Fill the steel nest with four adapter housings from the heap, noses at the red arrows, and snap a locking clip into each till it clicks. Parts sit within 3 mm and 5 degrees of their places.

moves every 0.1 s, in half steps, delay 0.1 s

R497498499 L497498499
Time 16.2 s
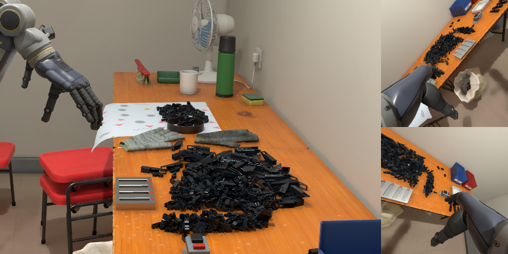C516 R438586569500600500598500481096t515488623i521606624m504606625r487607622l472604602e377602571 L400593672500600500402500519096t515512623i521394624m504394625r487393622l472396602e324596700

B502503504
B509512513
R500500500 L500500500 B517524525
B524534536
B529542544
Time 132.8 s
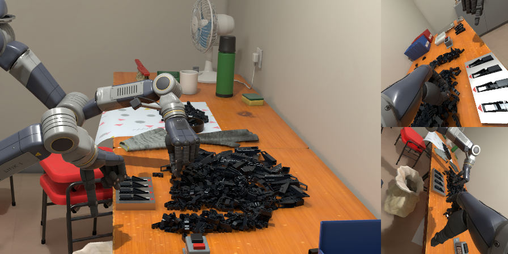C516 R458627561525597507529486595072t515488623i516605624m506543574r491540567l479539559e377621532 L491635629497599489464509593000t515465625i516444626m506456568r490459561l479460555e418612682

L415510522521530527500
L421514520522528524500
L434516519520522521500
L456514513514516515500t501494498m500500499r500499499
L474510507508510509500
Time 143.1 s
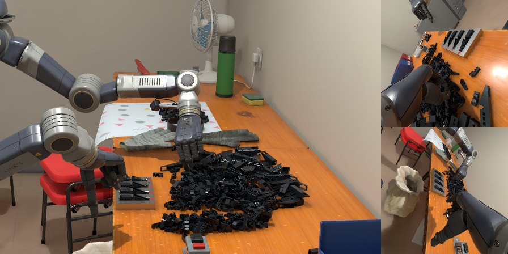C516 R458627561525597506529486595072t515488623i516605624m506543574r491540567l479539559e377621532 L503641652523597493520503598001t515464625i516441626m507457574r490460566l479461560e426600690

Lt500494498i501506498
L497496502m500500497r500500497
L497490502m500500497r500500497l500499498
L497482502m500500497l500499498
L497474502m500500497r500499498
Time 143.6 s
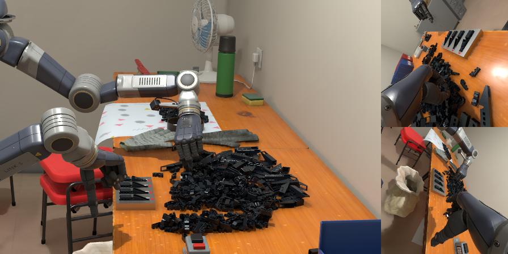C516 R458627561525597506529486595072t515488623i516605624m506543574r491540567l479539559e377621532 L503640652522597493520503598000t515464624i516442625m507456570r490460562l478460556e426600690

L498474501
L498478501
L498486501
hold
hold
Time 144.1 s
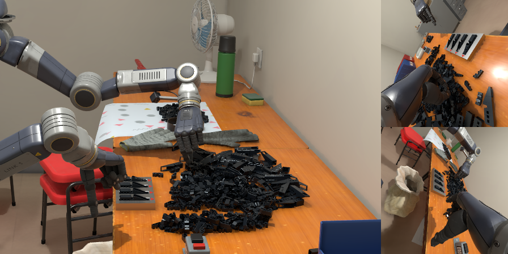C516 R458627561525597506529486595072t515488623i516605624m506543574r491540567l479539559e377621532 L503635652523597493520503598000t515464624i516442625m507456568r490459561l478460555e427599690

hold
L495500499
L484498489501496502500
L468498475504492507500
L445498456508486514500
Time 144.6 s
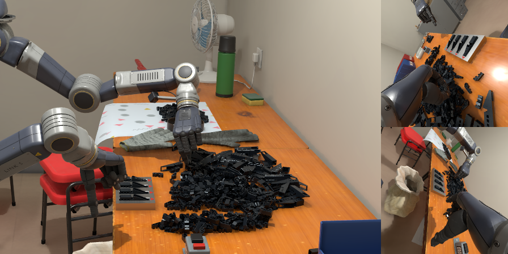C516 R458627561525597506529486595072t515488623i516605624m506543574r491540567l479539559e377621532 L500635650520598495517502599000t515464624i516442625m507456568r490459561l478460555e425602690

L427500439510480520500e474542488
L418502431511478522500
L416504427510476524500
L422512430509478523500
L432518439507480519500
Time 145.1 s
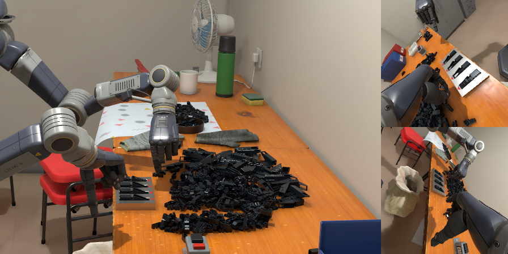C516 R458627561525597507529486595072t515488623i516605624m506543574r491540567l479539559e377621531 L480636633503600506499494600000t515464624i516442625m507456568r490459561l478460555e419611686

L452518457504486514500
L474512476501492509500
L489506493
Lt502494499r500499499l500500499
hold
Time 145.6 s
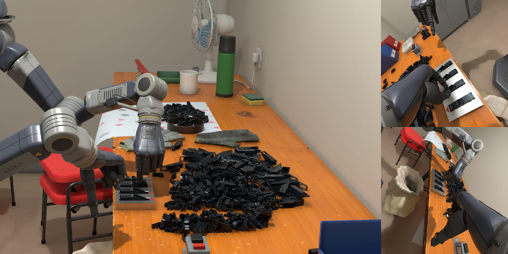C516 R458627561525597506529486595072t515488623i516605624m506543574r491540567l479539559e377621531 L471639625493599508491491599000t515464624i516442625m507456568r490459560l478460555e415616681

L498498501
hold
hold
hold
L496500500503502493500
L495502499506504487500
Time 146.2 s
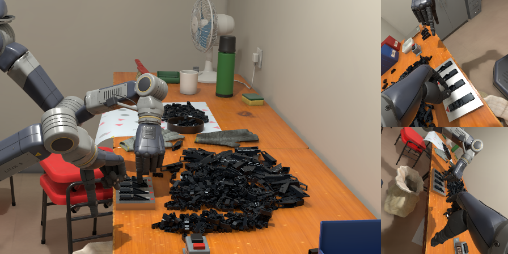C516 R458627561525597506529486595072t515488623i516605624m506543574r491540567l479539559e377621531 L471639625493599508491491599000t516463625i516442625m507456568r490458560l478460554e415616681

L495504499504504488500
Lt500494498
L498504504
L499504503
L498502501496498500500
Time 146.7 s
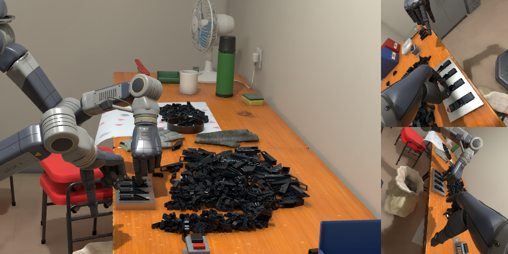C516 R458627561525597507529486595072t515488623i516605624m506543574r491540567l479539559e377621531 L471640625500599511492489599000t516463625i516442625m507456568r490458560l478460554e413617682

L497500499490496499500
L498500504485494498500
L498498508479492496500
L498500508483492499500
L498500504488496500500
